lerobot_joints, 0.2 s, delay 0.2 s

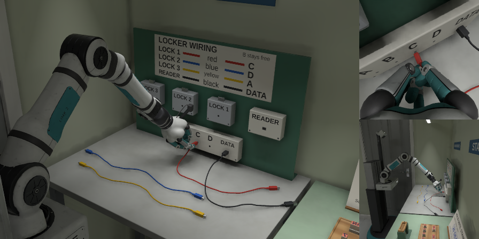R joints -6 44 91 104 -22 70, 799 -19 66, 62 -31 -72, -78 -16 -60, 15, tips 0 20 121, -21 6 82, 9 10 149, -9 10 149, 11 13 101. Torso joints 613. Base. Camera -394 -711 788, 77 48 -41, 53 -85 1
{"j1.pos": -5.7, "j2.pos": 43.8, "j3.pos": 91.4, "j4.pos": 104.2, "j5.pos": -22.5, "j6.pos": 69.6, "grip.pos": 10, "thumb_x.pos": 0.0, "thumb_y.pos": 19.5, "thumb_z.pos": 121.4, "index_x.pos": -21.1, "index_y.pos": 6.3, "index_z.pos": 81.7, "middle_x.pos": 9.1, "middle_y.pos": 10.5, "middle_z.pos": 149.0, "ring_x.pos": -9.2, "ring_y.pos": 10.3, "ring_z.pos": 149.3, "little_x.pos": 11.4, "little_y.pos": 13.1, "little_z.pos": 100.5, "t1.pos": 612.7, "forward.pos": 0.0, "left.pos": 0.0, "turn_left.pos": 0.0}

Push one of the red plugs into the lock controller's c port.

{"j1.pos": -5.3, "j2.pos": 44.4, "j3.pos": 90.1, "j4.pos": 105.2, "j5.pos": -22.3, "j6.pos": 68.2, "grip.pos": 0, "thumb_x.pos": 0.0, "thumb_y.pos": 26.5, "thumb_z.pos": 110.7, "index_x.pos": -19.6, "index_y.pos": 6.4, "index_z.pos": 91.8, "middle_x.pos": 1.5, "middle_y.pos": 6.0, "middle_z.pos": 145.4, "ring_x.pos": -2.5, "ring_y.pos": 6.0, "ring_z.pos": 146.6, "little_x.pos": 17.8, "little_y.pos": 9.5, "little_z.pos": 94.0, "t1.pos": 612.7, "forward.pos": 0.1, "left.pos": 0.0, "turn_left.pos": 0.0}
